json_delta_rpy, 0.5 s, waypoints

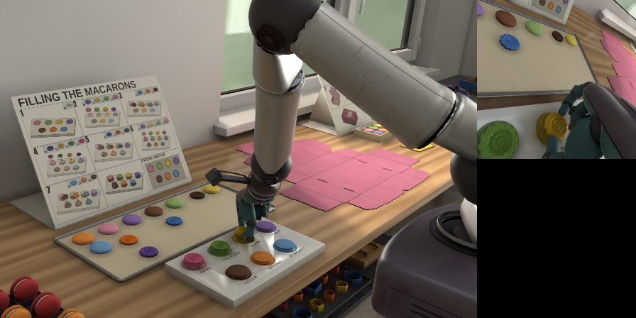R 536 -82 28, -1 0 -100, 75 -66 0, 19, tips 17 24 106, 17 71 107, 7 45 63, -10 43 56, -22 41 51. Camera -111 797 599, 57 -74 -34, -77 -63 7

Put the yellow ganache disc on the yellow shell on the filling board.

{"arm": {"position": {"x": -0.3, "y": 0.2, "z": -4.6}, "grip": 0.04, "thumb": {"thumb_x": 0.7, "thumb_y": 7.7, "thumb_z": -2.3}, "index": {"index_x": 1.0, "index_y": -7.4, "index_z": -2.4}, "middle": {"middle_x": 0.0, "middle_y": 0.1, "middle_z": 0.0}, "ring": {"ring_x": -0.1, "ring_y": 0.3, "ring_z": -0.3}, "little": {"little_x": 0.4, "little_y": 0.0, "little_z": 0.1}}}
